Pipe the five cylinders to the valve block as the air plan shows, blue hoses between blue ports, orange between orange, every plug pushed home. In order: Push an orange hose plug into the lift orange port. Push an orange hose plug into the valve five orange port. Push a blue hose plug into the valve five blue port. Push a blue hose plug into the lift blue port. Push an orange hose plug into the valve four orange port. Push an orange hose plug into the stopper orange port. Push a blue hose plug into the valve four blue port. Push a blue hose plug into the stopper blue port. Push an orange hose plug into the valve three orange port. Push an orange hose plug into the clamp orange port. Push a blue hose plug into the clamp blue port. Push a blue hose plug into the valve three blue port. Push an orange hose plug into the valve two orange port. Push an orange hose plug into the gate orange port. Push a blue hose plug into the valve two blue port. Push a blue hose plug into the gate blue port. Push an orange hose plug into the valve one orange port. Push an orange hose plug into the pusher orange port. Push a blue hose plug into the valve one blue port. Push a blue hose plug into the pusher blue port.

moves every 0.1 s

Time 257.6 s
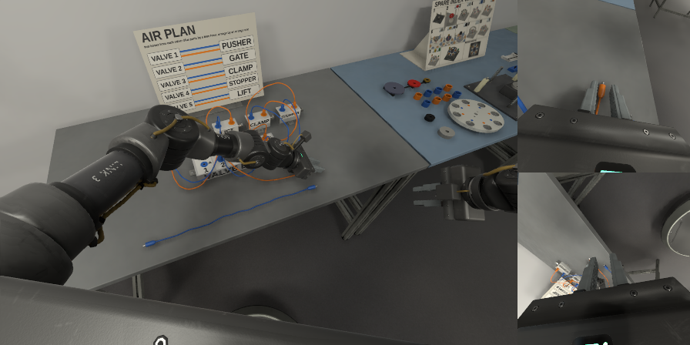C554 R599628327477586545494545411022e656566251 L553662376578558524529500404022e455585332

L502512500
L500509500
hold
hold
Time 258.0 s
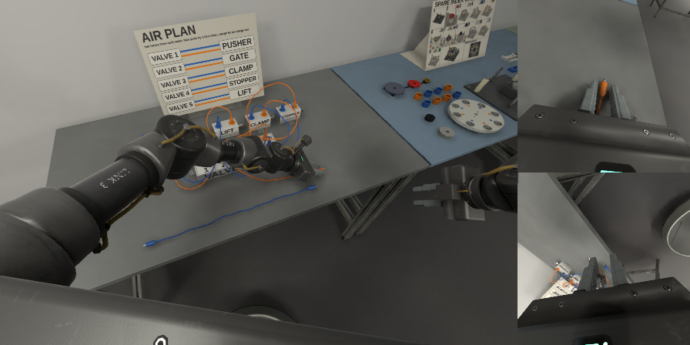C554 R599628327477586545494545411022e657566251 L554667376578557524529500404022e458589331

hold
L500500500500500500478
hold
hold
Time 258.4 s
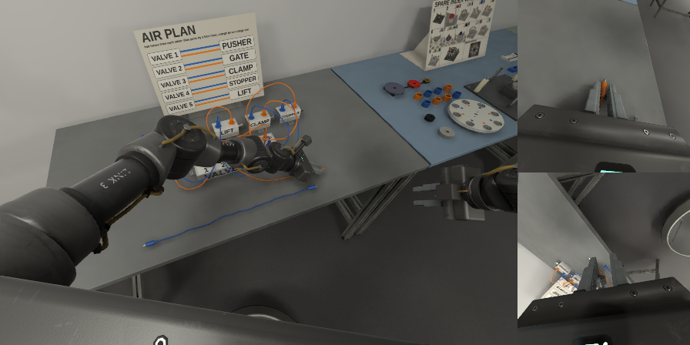C554 R599628327477586545494545411022e657566251 L554667376578557524529500404012e458589330

hold
hold
hold
L497484498
L495467497
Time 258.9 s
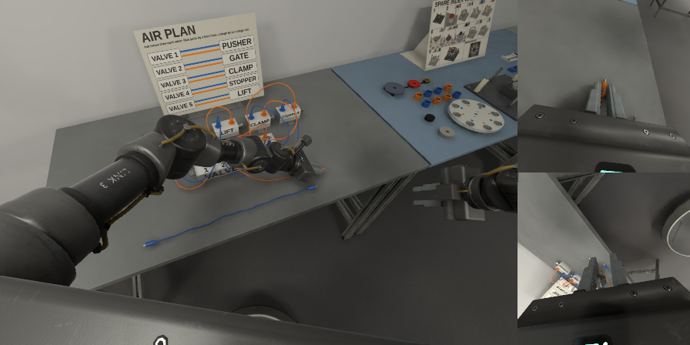C554 R599628327477586545494545411022e656566251 L554665376578557524529500404011e457587331

L488446495497496500500
L482437492492492499500e464446521
L475431491485486498500
L471434491480482497500
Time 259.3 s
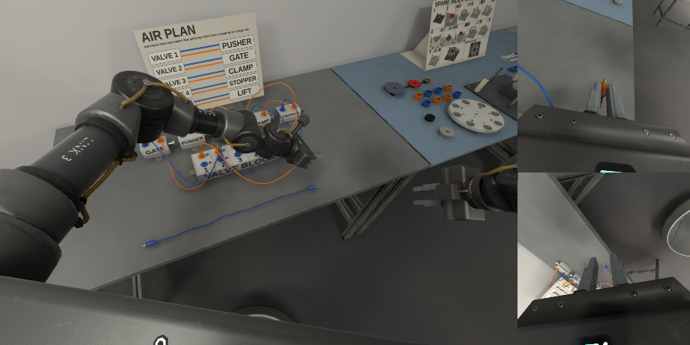C554 R599628327477586545494545411022e657566251 L548642373576559527539490409011e443568339

L466437492476478496500
L463441494474475495500
L459447497473472494500e460462499
L456453499473470494500
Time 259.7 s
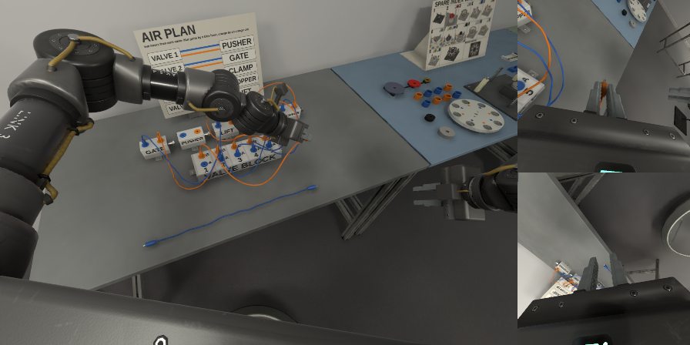C554 R599628327477586545494545411022e657566251 L533619371571563531564460435011e426552340

L453459501472469493500
L452464503472467492500
L450471506472466491500
L448476509472465490500e463482487
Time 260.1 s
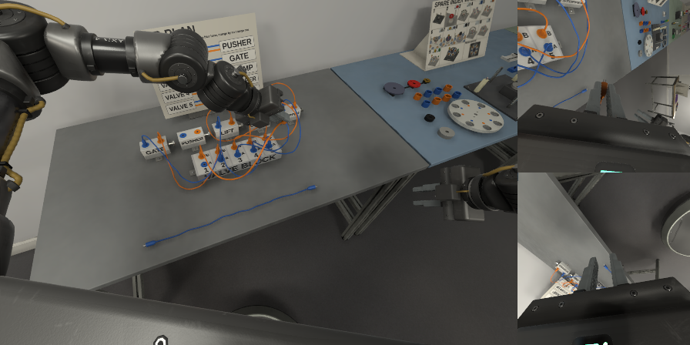C554 R599629327477586545494545411022e657566251 L515604371564568536576436486011e410543337

L447484512472464490500
L448490514473464489500
L448496516474463488500
L448502518475462488500
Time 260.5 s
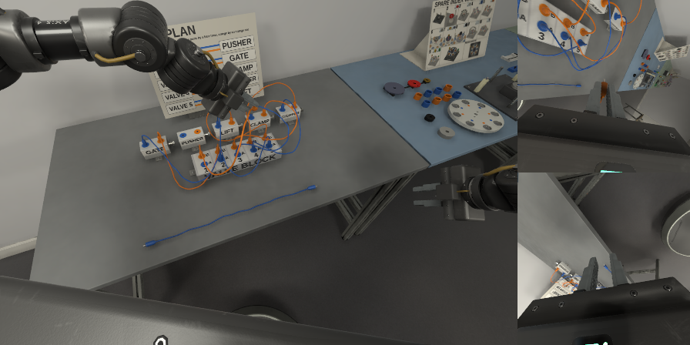C554 R599628327477586545494545411022e656566251 L494599376556573539557431545011e396540331

L448508521476462488500
L449513523477463487500e477507488
L451519524478463487500
L453523526479463486500
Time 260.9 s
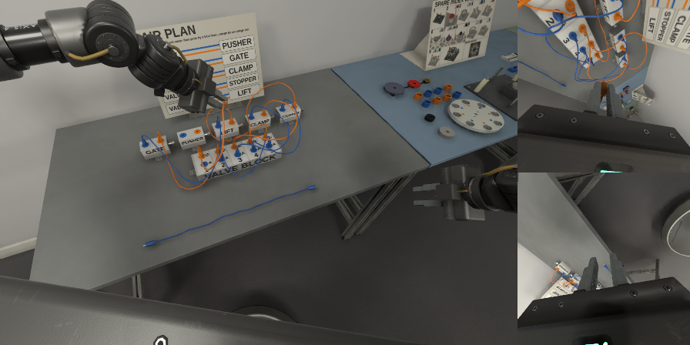C554 R599628327477586545494545411022e657566251 L474604385548577542512446584011e387543326

L455528527480463486500
L456533529481464486500
L459538531482464486500
L462542532484466487500
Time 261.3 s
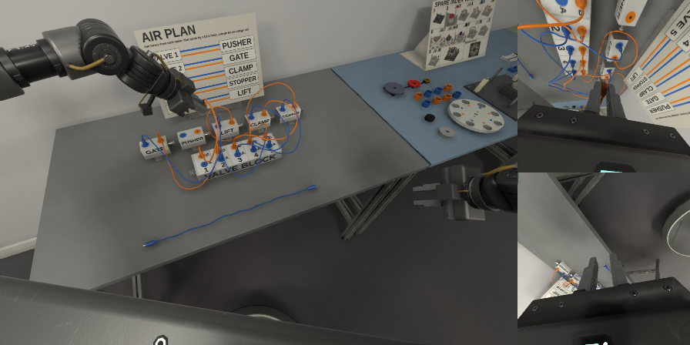C554 R599628327477586545494545411022e657566251 L459614395543579543465470589011e383552324

L466548531485467487500
L470551530487470488500e511528504
L476554527491477491500
L483550522495487496500
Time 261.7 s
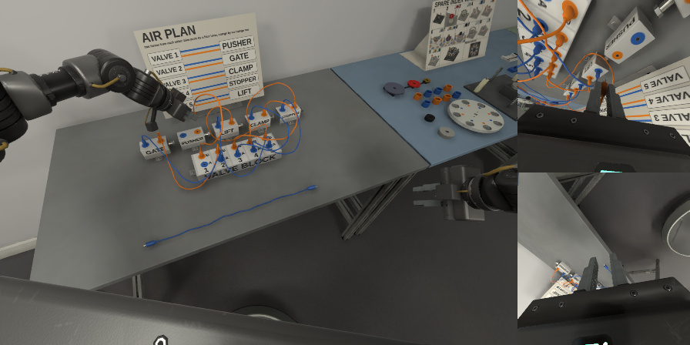C554 R599629327477586545494545411022e657566251 L444636408537581545425498566011e387563326

L491542514498494499500
L496528508
L500515502501500500500
L500505500
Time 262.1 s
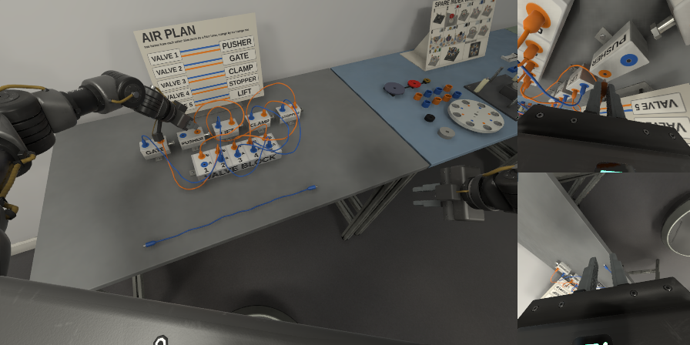C554 R599629327477586545494545411022e657566251 L441649412536582545422500562011e392571327

hold
hold
hold
hold
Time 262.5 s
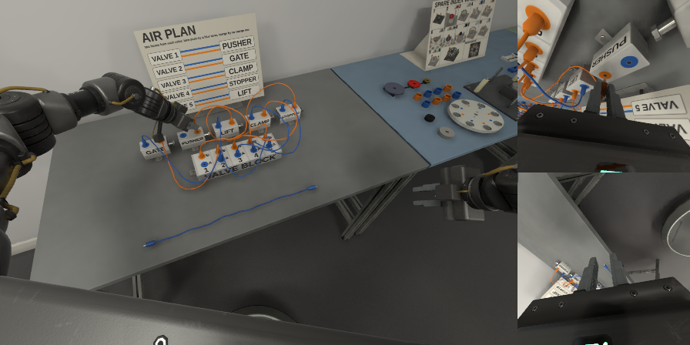C554 R599629327477586545494545411022e657566251 L442650412536582545422500562011e392571327

hold
L501499500
hold
hold
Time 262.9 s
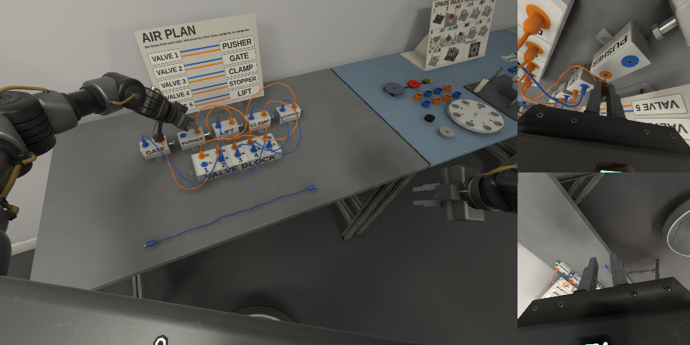C554 R599629327477586545494545411022e657566251 L442649412536582545422500562011e392571327

hold
hold
hold
hold
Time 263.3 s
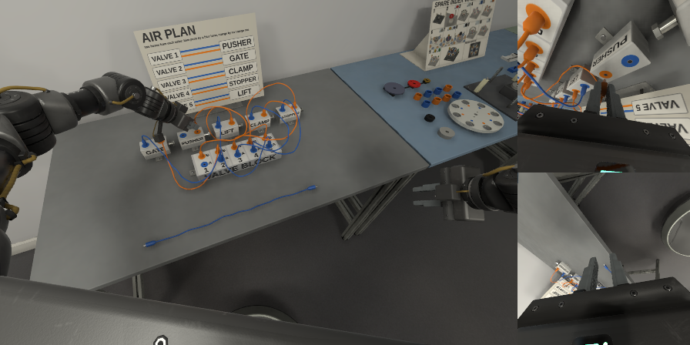C554 R599629327477586545494545411022e657566251 L442649412536582545422500562011e392571327

hold
L500501499
L500502499
L500504499
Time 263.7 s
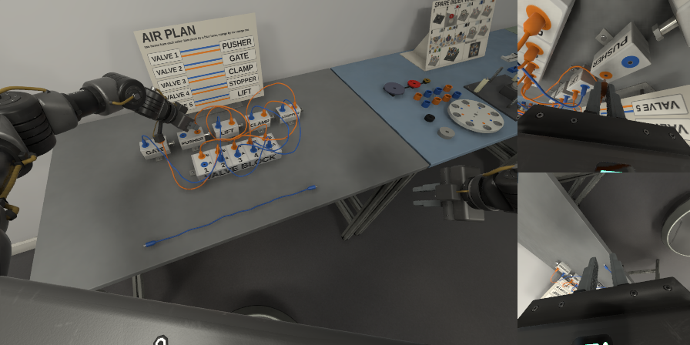C554 R599629327477586545494545411022e657566251 L442650412536582545422500562011e392571327

L500504500
L500505500
L500505500
L500506500
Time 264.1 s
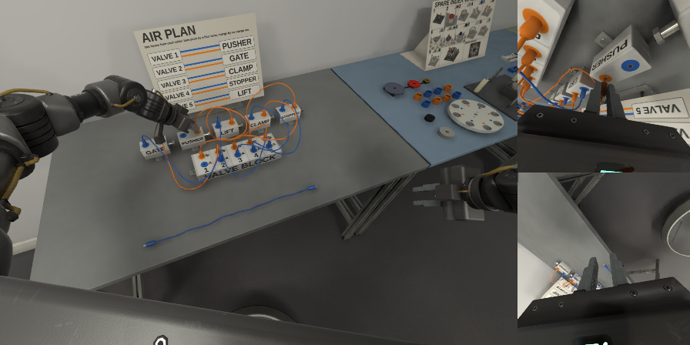C554 R599629327477586545494545411022e657566251 L442652412536582545422500562011e393573327

L500506500
L500507499
L500508499
L500510500
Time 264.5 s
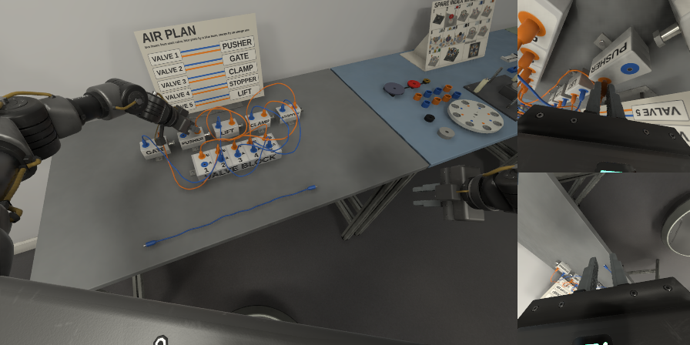C554 R599629327477586545494545411022e657566252 L442653412536581546422499562011e393574327

L500511500
L500513500
L500513499
L500513499
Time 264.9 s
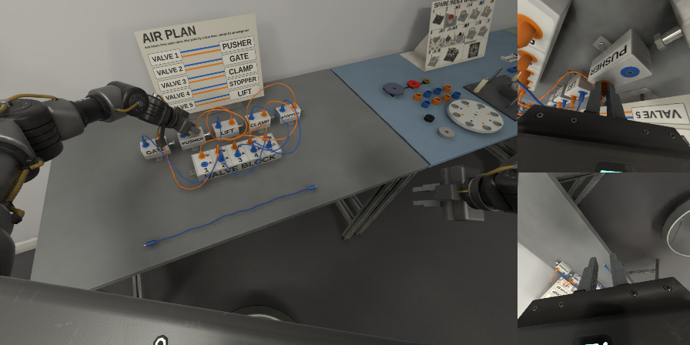C554 R599629327477586545494545411022e656566252 L442654413537581547422500562011e393575328

L500516499
L500502501499500500500
L500502500
hold
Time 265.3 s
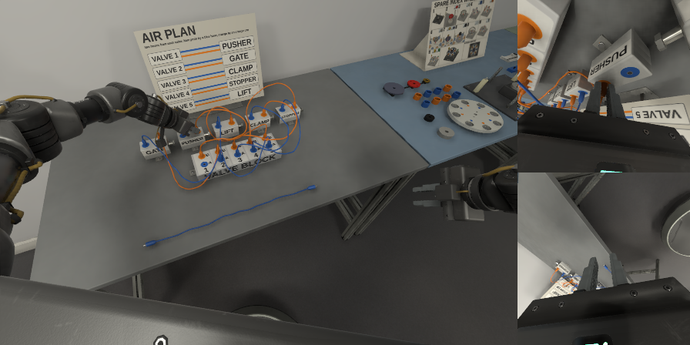C554 R599629327477586545494545411022e657566251 L442654412537581546422500562011e393575327

hold
hold
hold
L500502500499500501515
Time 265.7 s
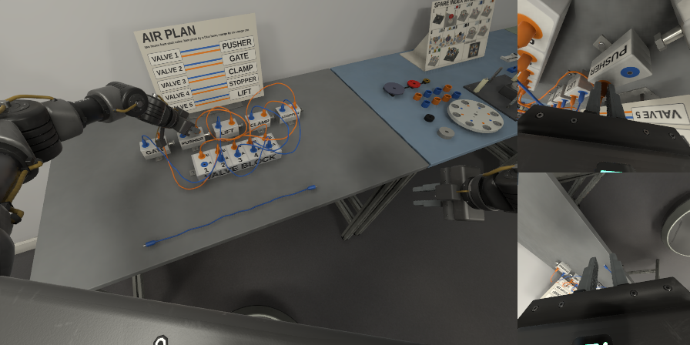C554 R599629327477586545494545411022e657566252 L442654412537581547422500562011e393575327

L500502499498500501511
hold
hold
L499498499
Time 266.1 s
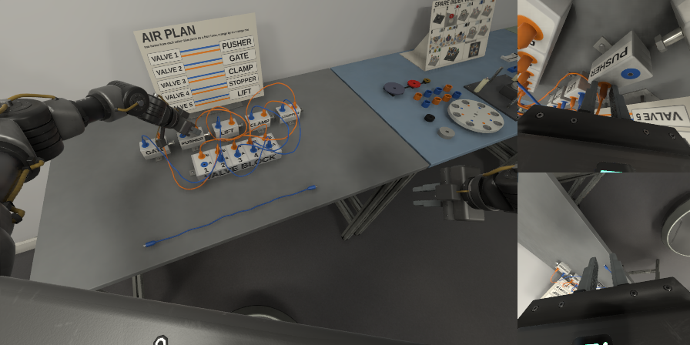C554 R599629327477586545494545411022e657566251 L442655412536582545422500562022e394575327

L497492495
L493483491
L488470484
L484458476500501500500
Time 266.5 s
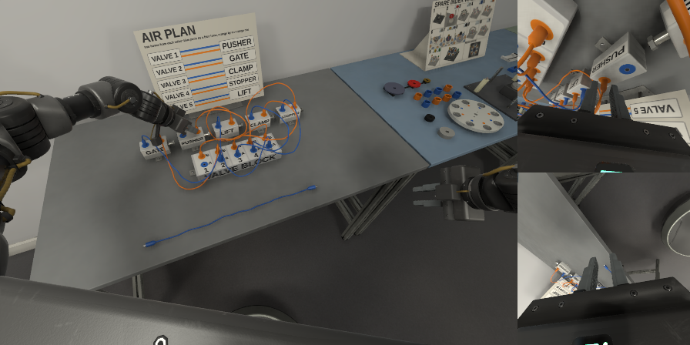C554 R599629327477586545494545411022e656566251 L439649409536582545422500562022e388571324

L484454463496503503500
L488456451491506508500e474463487
L494466441485509513500e489461497
L499476434482510517500
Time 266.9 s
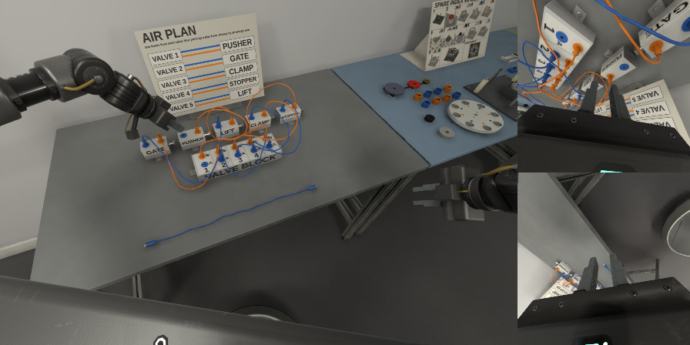C554 R599629327477586545494545411022e657566252 L435632391531588535426499567022e377558319

Re500500500 L502485431480511519500e511470510
L504490430480512520500e519463514
L504496429480513522500e529456519
L503502428481512523500e541454522
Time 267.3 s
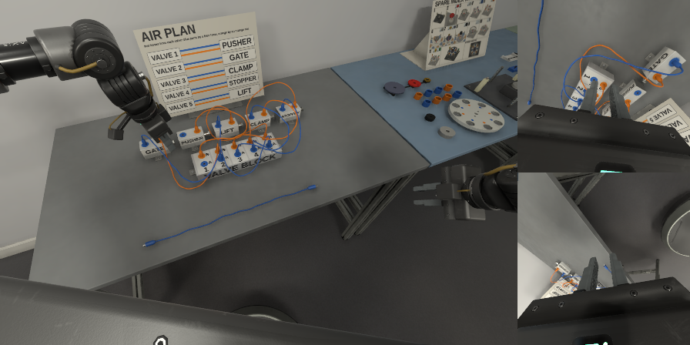C554 R599628327477586545494545411022e657566251 L436627364509599508438500578022e383544323

L503508430482512524500e550457524
L502515431484512524500e560470525
L500522435485512524500e569486526
L499529439486511524500e573505526
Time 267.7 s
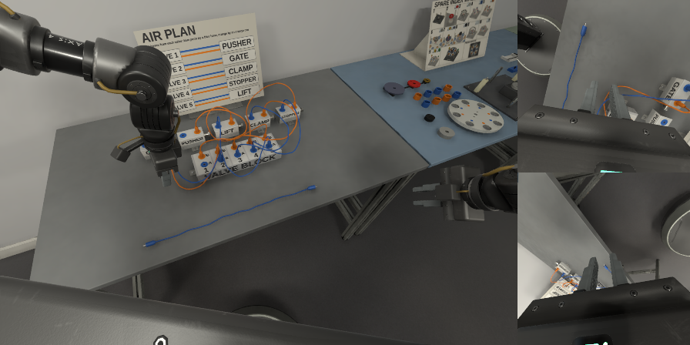C554 R599629327477586545494545411022e656566252 L437633337477597488451499587022e404532333

L496538445488510522500e571528523
L494545451490509520500
L491546461493507515500
L489542471496505510500
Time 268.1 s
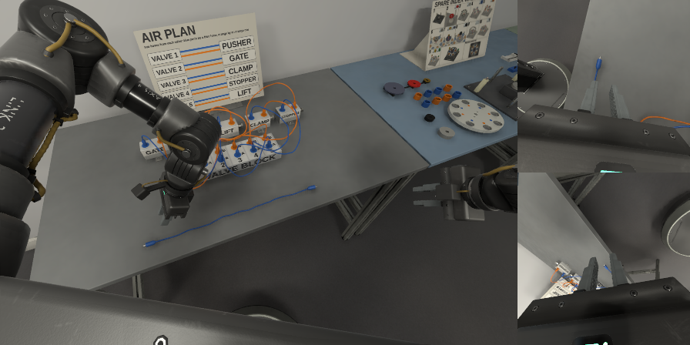C554 R599629327477586545494545411022e656566251 L435649318450585480462500593022e428547340

L488532482498502505500
L489522489
L493511495
hold
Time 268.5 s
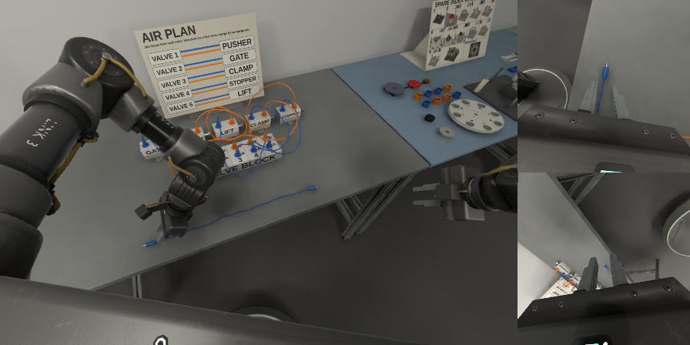C554 R599629327477586545494545411022e657566251 L431659312446582479464500593022e430558340

L500500500
hold
L500500500
L496501499
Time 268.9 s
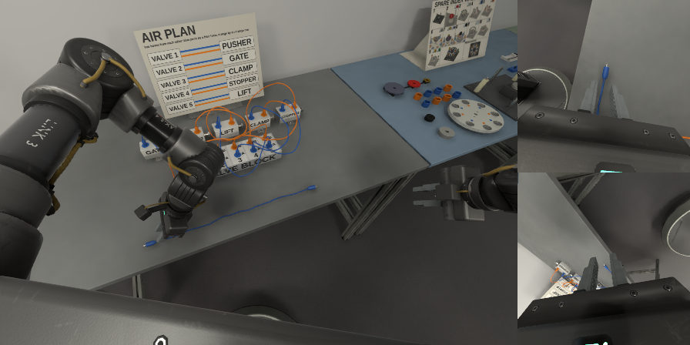C554 R599629327477586545494545411022e656566251 L431659312446582479464500593022e430558340

L489503496
L482505494
L480509493
L482512494e489508498
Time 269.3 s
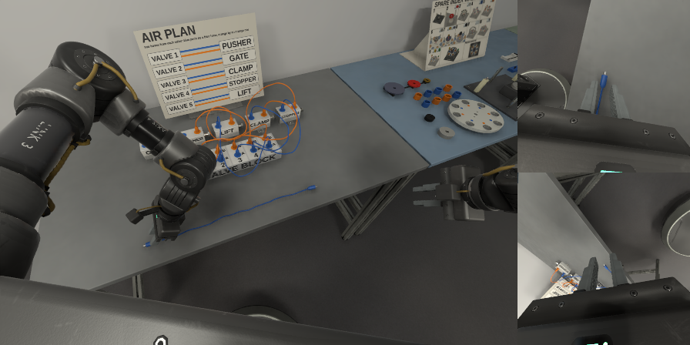C554 R599629327477586545494545411022e657566251 L425661310446582479464500593022e425560340

L489514496
L495513499
L499511499
L500507499
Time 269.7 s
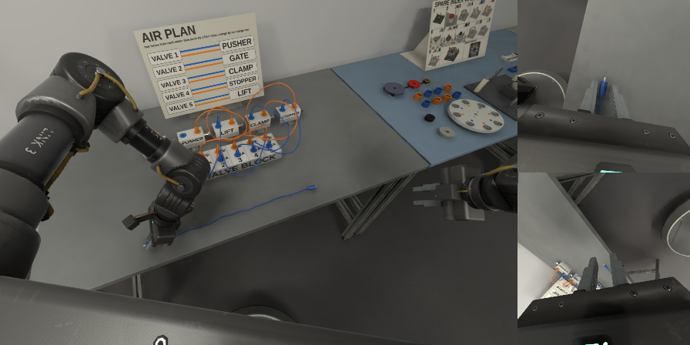C554 R599629327477586545494545411022e657566251 L422666309446582479464500593022e424564339

L500504500
hold
L500500500
L500499500500500500478
